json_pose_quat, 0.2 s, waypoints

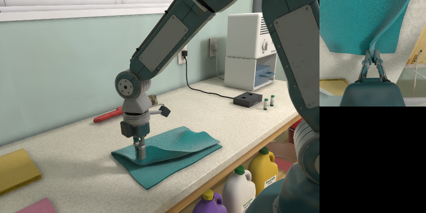R 413 149 56, 0 0 -100, -99 10 0, 4. Base. Camera -30 511 405, 66 -66 -35, -72 -69 -5
{"arm": {"position": [0.413, 0.149, 0.056], "rotation": [0.001, 0.671, -0.742, 0.001], "gripper": 0.004}, "base": [0.000, 0.000, 0.000]}

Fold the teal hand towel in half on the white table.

{"arm": {"position": [0.398, 0.168, 0.026], "rotation": [0.002, 0.661, -0.751, 0.001], "gripper": 0.000}}
